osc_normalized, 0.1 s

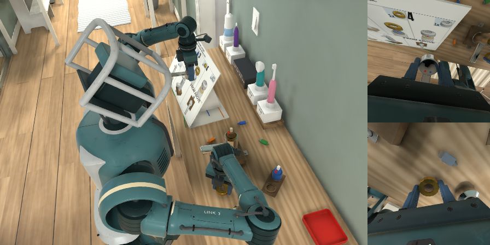R 322 -10 22, -1 1 -100, 80 -60 -1, 48. L 288 388 263, -1 0 -100, 6 -100 0, 44. Base. Camera 163 -657 1062, 5 70 -71, 98 -16 -9

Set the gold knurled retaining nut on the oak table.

[0.000, -0.001, -0.009, 0.000, 0.000, 0.000, 0.31, 0.000, 0.000, 0.000, 0.000, 0.000, 0.000, 0.38, 0.000, 0.000, 0.000]
